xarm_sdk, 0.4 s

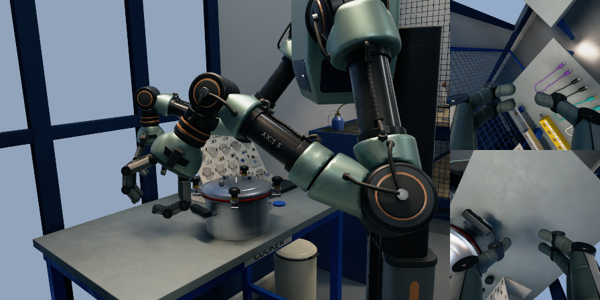R 562 -275 241, 0 0 -100, 100 -2 0, 41, tips 0 -30 146, 12 28 147, -12 28 147. L 437 281 320, 58 0 -81, -81 0 -58, 25, tips 0 22 130, 12 -20 131, -12 -20 130. Base. Camera 238 945 556, 7 -98 -20, -100 -7 -4
right.set_servo_cartesian([561.6, -275.5, 240.5, -179.8, 0.0, 88.8])
right.set_gripper_position(275)
right.move_thumb(0.0, -29.6, 145.6)
right.move_index(11.5, 28.4, 146.6)
right.move_middle(-11.5, 28.1, 147.0)
left.set_servo_cartesian([436.7, 281.2, 319.6, -144.5, -0.1, -90.2])
left.set_gripper_position(167)
left.move_thumb(0.0, 21.7, 129.9)
left.move_index(11.5, -20.4, 130.5)
left.move_middle(-11.5, -20.0, 130.1)
base.move(0.0, 0.0, 0.0)

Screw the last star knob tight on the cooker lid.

right.set_servo_cartesian([561.8, -275.2, 240.5, -179.8, 0.0, 88.8])
right.move_thumb(0.0, -29.9, 145.6)
right.move_index(11.5, 28.6, 147.0)
right.move_middle(-11.5, 28.4, 147.1)
left.set_servo_cartesian([436.9, 281.5, 319.6, -144.4, -0.1, -90.2])
left.move_thumb(0.0, 22.4, 129.9)
left.move_index(11.5, -20.5, 130.4)
left.move_middle(-11.5, -20.1, 130.0)
base.move(-115.7, 21.7, 0.1)
